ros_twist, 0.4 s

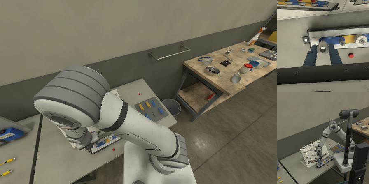R 162 421 937, 0 1 -100, 38 -92 -1, 27. Base. Camera 0 144 1635, 64 -5 -77, -8 -100 0

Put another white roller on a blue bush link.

twist: {linear: {x: 0.000, y: 0.000, z: -0.026}, angular: {x: 0.00, y: 0.00, z: 0.00}}
gripper: {position: 0.020}
cmd_vel: {linear: {x: 0.000, y: 0.000}, angular: {z: 0.000}}
